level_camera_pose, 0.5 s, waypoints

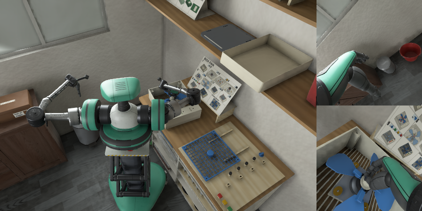R 116 1394 1359, -1 100 1, 89 0 45, 0, tips 26 51 116, 22 58 123, 5 62 123, -10 43 56, -22 42 51. L -611 1176 1214, 0 100 0, 42 0 -91, 96, tips 15 12 123, 21 -106 124, 4 -106 125, -13 -107 122, -28 -104 102. Base. Camera 2271, 0 74 67, 100 1 0
R529849590499600501589500545000t500500500i500500500m500500500r500500500l500500500 L347794554500600500542500409096t500500500i500500500m500500500r500500500l500500500 B500500500

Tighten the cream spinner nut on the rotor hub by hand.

R529849589500600500596500527000t491496504i500497500m501493499r500501500 L347794553500600500542500409096
